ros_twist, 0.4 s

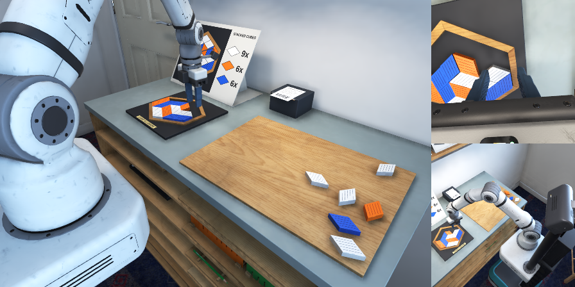R 563 278 75, 0 0 -100, -9 -100 0, 45. Base. Camera 36 -431 466, 55 63 -54, 74 -67 -2

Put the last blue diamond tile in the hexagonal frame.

twist: {linear: {x: -0.032, y: -0.232, z: -0.001}, angular: {x: 0.02, y: -0.01, z: -0.34}}
gripper: {position: 0.045}
cmd_vel: {linear: {x: 0.000, y: 0.000}, angular: {z: 0.000}}
